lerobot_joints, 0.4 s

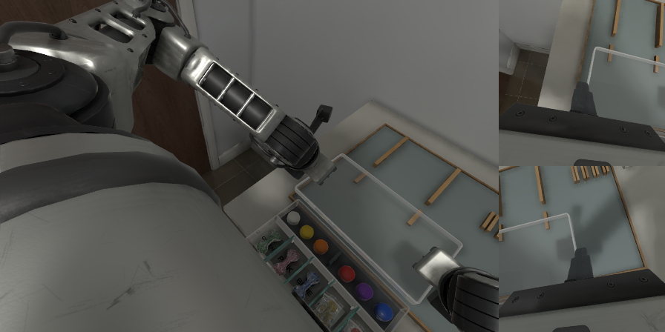R joints 90 22 -127 120 -144 75 120, 412 -90 890, 57 -5 -82, -6 -100 3, 0. L joints 73 59 -109 126 -156 65 87, 423 216 891, 57 1 -82, -2 -100 -3, 0. Torso joints 472. Base. Head 50 53. Camera 88 57 1337, 39 46 -80, 77 -64 0
{"right_j1.pos": 90.3, "right_j2.pos": 22.2, "right_j3.pos": -126.6, "right_j4.pos": 120.3, "right_j5.pos": -144.4, "right_j6.pos": 74.9, "right_j7.pos": 120.4, "right_grip.pos": 0, "left_j1.pos": 73.4, "left_j2.pos": 58.6, "left_j3.pos": -108.8, "left_j4.pos": 126.0, "left_j5.pos": -155.6, "left_j6.pos": 64.6, "left_j7.pos": 87.3, "left_grip.pos": 0, "t1.pos": 472.0, "forward.pos": 0.0, "left.pos": 0.0, "turn_left.pos": 0.0, "pan.pos": 50.0, "tilt.pos": 52.8}

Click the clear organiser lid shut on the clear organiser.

{"right_j1.pos": 86.8, "right_j2.pos": 21.0, "right_j3.pos": -126.4, "right_j4.pos": 128.8, "right_j5.pos": -148.4, "right_j6.pos": 83.0, "right_j7.pos": 126.8, "right_grip.pos": 0, "left_j1.pos": 68.9, "left_j2.pos": 62.7, "left_j3.pos": -109.6, "left_j4.pos": 135.6, "left_j5.pos": -162.6, "left_j6.pos": 68.0, "left_j7.pos": 90.9, "left_grip.pos": 0, "t1.pos": 472.1, "forward.pos": 0.0, "left.pos": 0.0, "turn_left.pos": 0.0, "pan.pos": 50.0, "tilt.pos": 52.7}
